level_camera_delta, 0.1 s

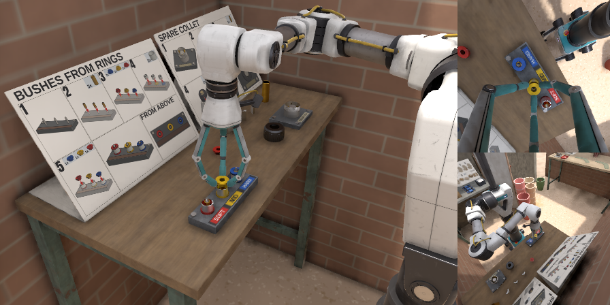R -13 509 688, 0 100 0, -4 0 -100, 26, tips 0 -19 199, 16 10 200, -17 10 200. Base. Camera 573, 0 54 84, 100 0 0

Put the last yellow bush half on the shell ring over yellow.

R500502499500500500485t500504499i494496498m506497498 B500500500
